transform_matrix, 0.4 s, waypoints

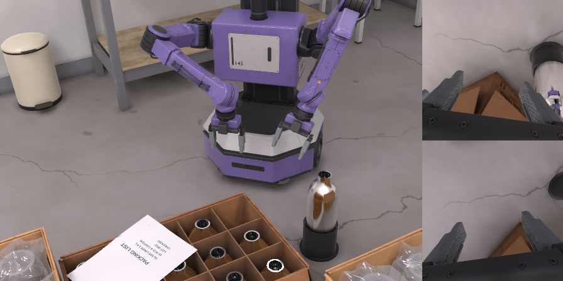R 460 -7 355, 0 0 -100, 0 100 0, 94. L 392 194 330, 34 -30 -89, 16 95 -26, 94. Camera 1888 513 1376, -78 -32 -55, -34 94 -7
right matrix: -1.000 -0.001 0.000 0.460 -0.001 1.000 0.000 -0.007 0.000 0.000 -1.000 0.355; gripper: 0.094
left matrix: -0.926 0.158 0.342 0.392 0.053 0.953 -0.297 0.194 -0.373 -0.257 -0.891 0.330; gripper: 0.094

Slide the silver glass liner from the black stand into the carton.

right matrix: -1.000 0.000 0.000 0.460 0.000 1.000 -0.001 -0.007 0.000 -0.001 -1.000 0.355
left matrix: -0.700 0.028 0.713 0.476 -0.147 0.972 -0.182 0.207 -0.699 -0.232 -0.677 0.363
